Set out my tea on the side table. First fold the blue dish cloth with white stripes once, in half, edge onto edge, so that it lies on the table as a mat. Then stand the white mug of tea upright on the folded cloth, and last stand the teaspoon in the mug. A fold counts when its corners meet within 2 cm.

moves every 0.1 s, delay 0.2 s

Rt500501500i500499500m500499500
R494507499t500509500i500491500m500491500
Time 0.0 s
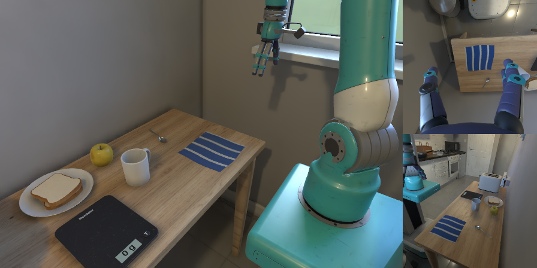C532 R549560431500600500440500420106t500437622i510562623m490562623e567500368

R485517498t500512500i500488500m500488500
R474529497t500511499i500489499m500489499
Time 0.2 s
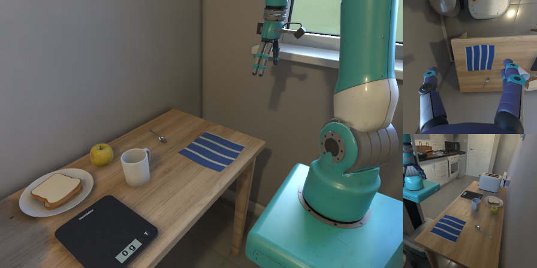C532 R549560431500600500439500420106t500437622i510561623m490561623e567500368

R466539497t500508499i500490499m500490499
R461545496t500507500i500489500m500489500
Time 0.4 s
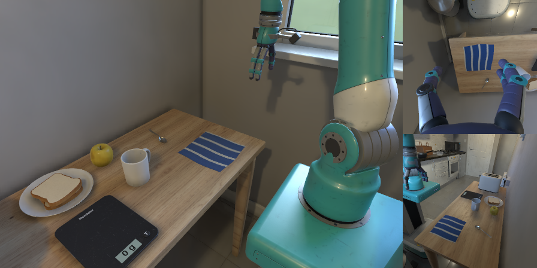C532 R546563431500600500439500420096t500444623i510554624m490554624e566500368

R459548495t500506500i500488500m500488500
R458548495500499501500t500506500i500488500m500488500
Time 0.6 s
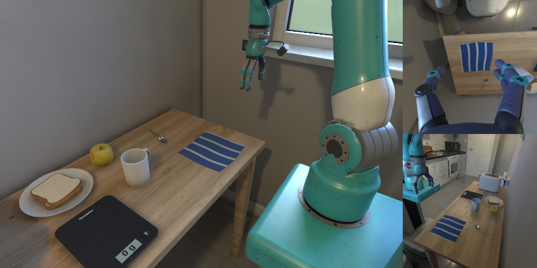C532 R537573430500600500440500420081t500451622i510547623m490547623e563501370

R458548495t500507500i500488500m500488500
R458548496t500508500i500488500m500488500
